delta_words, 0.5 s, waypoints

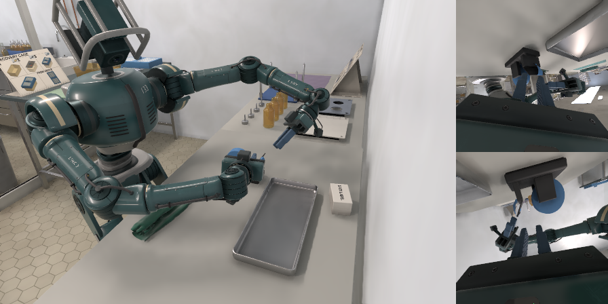R 44 440 775, 24 19 95, -97 -5 25, 18. L 147 454 874, -71 58 -39, 18 -38 -91, 20. Base. Camera 1440, -2 48 88, 100 5 0

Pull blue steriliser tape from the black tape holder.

R up 1 near 1 L left 3 down 12 away 1 tipaway 9 ccw 15 tipleft 13 close 3 B500500500
